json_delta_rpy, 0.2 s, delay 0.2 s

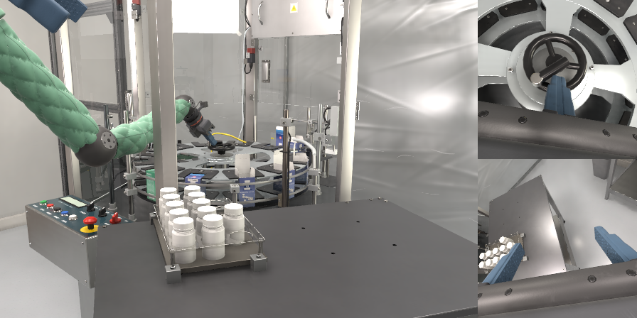R 586 -386 468, 72 23 -66, 17 -97 -15, 110. L 673 954 102, 51 44 -74, 65 -76 0, 0. Camera 737 -814 422, 2 98 -22, 100 -2 0

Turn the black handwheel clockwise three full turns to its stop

{"right": {"position": {"x": 0.4, "y": 1.0, "z": 0.1}}, "left": {"position": {"x": 8.1, "y": 29.3, "z": 0.0}}}
